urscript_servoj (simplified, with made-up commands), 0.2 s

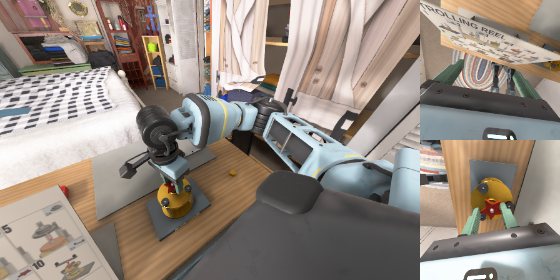R joints 110 37 -78 117 -92 100 -23, 433 -136 135, 1 0 -100, 98 21 1, 44. L joints 4 138 40 105 133 -86 40, 437 282 338, 0 0 -100, 0 -100 0, 110. Torso joints 407. Base. Head -42 39. Camera 178 -57 503, 58 -52 -63, -66 -75 0
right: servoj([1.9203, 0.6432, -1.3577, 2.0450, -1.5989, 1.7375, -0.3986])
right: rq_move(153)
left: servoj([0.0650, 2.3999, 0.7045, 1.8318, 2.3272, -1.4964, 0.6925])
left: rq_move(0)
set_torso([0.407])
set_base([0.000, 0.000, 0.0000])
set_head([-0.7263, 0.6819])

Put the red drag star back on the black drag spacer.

right: servoj([1.9169, 0.6540, -1.3572, 2.0461, -1.5990, 1.7342, -0.4165])
right: rq_move(176)
left: servoj([0.0647, 2.4010, 0.7050, 1.8316, 2.3278, -1.4962, 0.6931])
set_base([0.000, 0.000, -0.0003])
